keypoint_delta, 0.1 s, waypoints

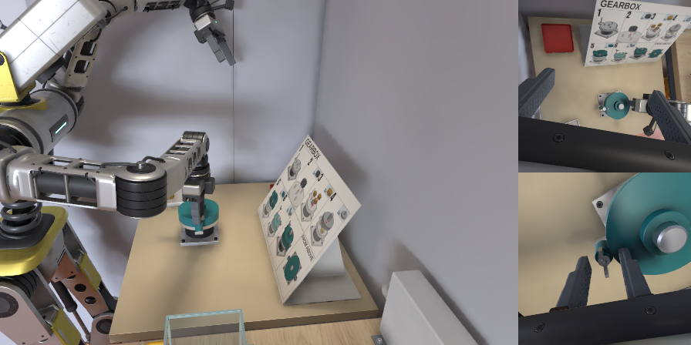R -150 551 863, 0 100 0, 12 0 99, 34. L -92 181 1137, 50 81 -30, -19 -24 -95, 110. Base. Camera 655, 1 43 90, 100 -3 0

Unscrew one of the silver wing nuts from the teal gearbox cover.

R500500500497500487501500512 L500500500 B499500500
